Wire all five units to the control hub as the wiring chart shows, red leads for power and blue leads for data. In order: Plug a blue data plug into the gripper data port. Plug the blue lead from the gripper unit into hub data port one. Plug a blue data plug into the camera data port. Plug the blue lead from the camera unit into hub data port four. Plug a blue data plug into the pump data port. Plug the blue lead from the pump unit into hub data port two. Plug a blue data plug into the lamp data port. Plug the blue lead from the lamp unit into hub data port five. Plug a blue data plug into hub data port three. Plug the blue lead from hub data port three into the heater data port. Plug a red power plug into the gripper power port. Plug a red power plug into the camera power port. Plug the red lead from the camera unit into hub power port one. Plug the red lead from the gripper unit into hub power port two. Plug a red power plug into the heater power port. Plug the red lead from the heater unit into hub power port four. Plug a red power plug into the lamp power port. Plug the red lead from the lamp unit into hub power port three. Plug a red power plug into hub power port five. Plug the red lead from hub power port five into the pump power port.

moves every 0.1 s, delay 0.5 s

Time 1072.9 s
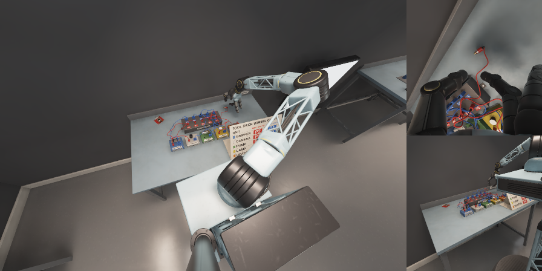C558 R559721483477592531579536451028t500473676i530623659m500524678r470623658e617596372

R508491507518484494500e501489496
R507490505518483494500
R506489502517483494500e500490496
R506490499517483495500e499492497
R505490499516484495500e501495497
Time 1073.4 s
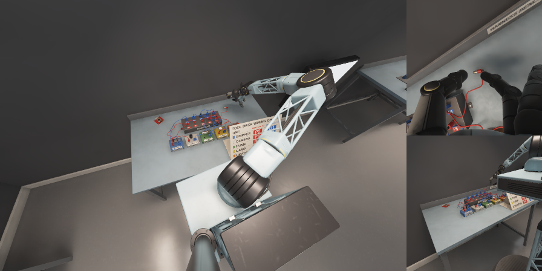C558 R567718491475580554592537487028t500473676i530623659m500524678r470623658e618592370

R505494498515484496500e502500498
R504498498514484496500e499503502
R501503497513484496500e496506506
R496506498512484496500e492507511
R494510498511484495500e488509515
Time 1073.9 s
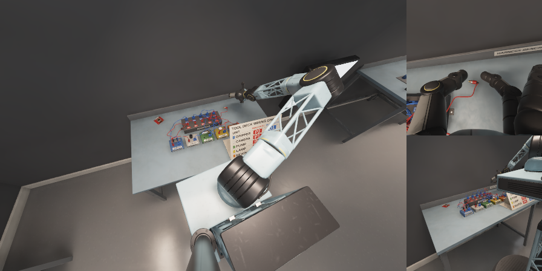C558 R570713493464564568593524527028t500473676i530623659m500524678r470623658e619587367

R493513498509484495500e485510517
R491514497508484495500e483511518
R490513495508484495500e482510518
R490512493507484496500e482510516
R491510493506485496500e483509515
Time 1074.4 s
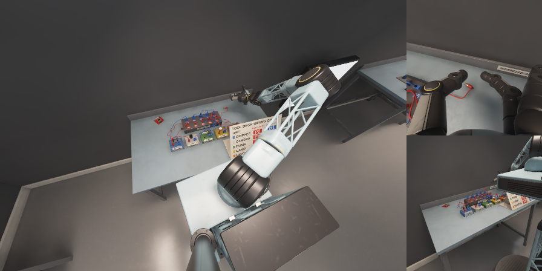C558 R570713492448551568582506557028t500473676i530623659m500524678r470623658e617589370

R492508492505486496500e484508514
R492507491505487497500e485507513
R493508490504487498500
R494506492503488498500e487506510
R495505492502490498500
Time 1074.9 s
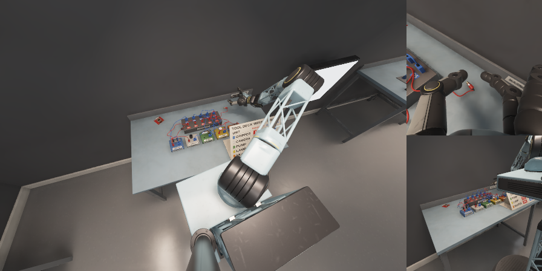C558 R565720489434547558561490579028t500473676i530623659m500524678r470623658e608594379

R495503493502492498500e489503508
R497504493502493498500
R497502496502494499500e492503505
R498501497501496500500
R498500497500497500500
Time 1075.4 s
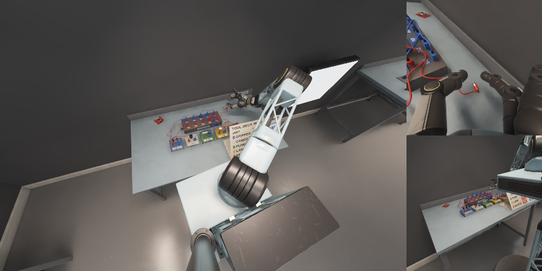C558 R561724484425547546542481589028t500473676i530623659m500524678r470623658e601598385

hold
hold
hold
R500500500t500516499i500505495m500511500r500504496
Rt500526490m500514501
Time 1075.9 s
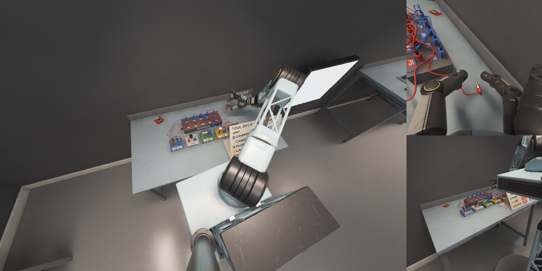C558 R559725481420547538530477592028t500473676i530623659m500524678r470623658e597599388

Rt500526490m500514502
Rt500525488m500514501r500504496
R500500500t500517491m500513500
Rm500512499
Rt500506496m500511499
hold
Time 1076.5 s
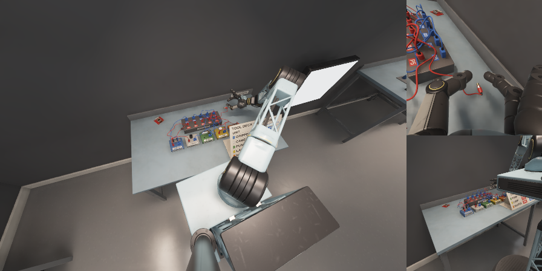C558 R559725481420547537529477593022t500489672i530623658m500534678r470624658e596600388

hold
hold
hold
R499504501
R498509503
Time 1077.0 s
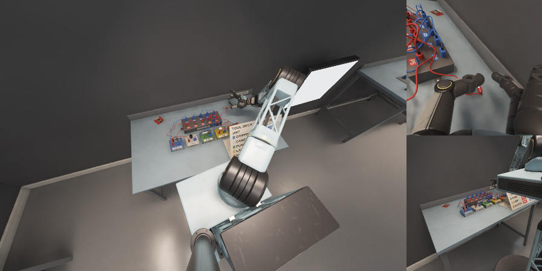C558 R559725481420547537529477593018t500509662i530624658m500550679r470625657e596600388

R497514505500499500500
R496517506
R496521506499499499500
R497523507499499499500i500504496
R497523507
R497523506500499500500
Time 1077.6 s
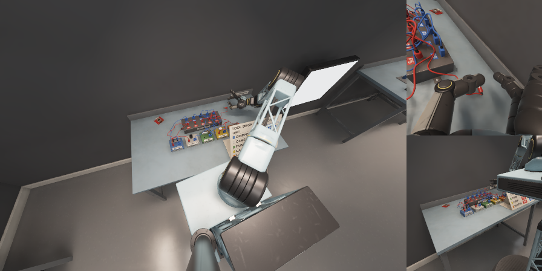C558 R559728482420547537529477593021t500510661i530624658m500554678r470625657e596602388

R497521505
R498520504
R499516502
R500511501e496510502
R500506501
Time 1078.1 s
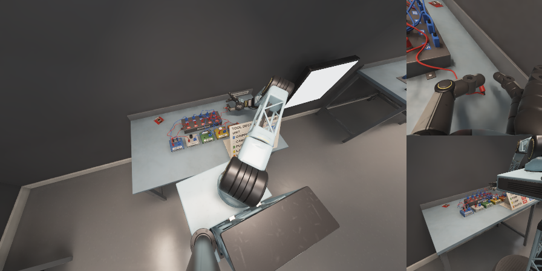C558 R557739485419548534527478594021t500510661i530624657m500554678r470625657e594614391

hold
hold
hold
hold
R499502500
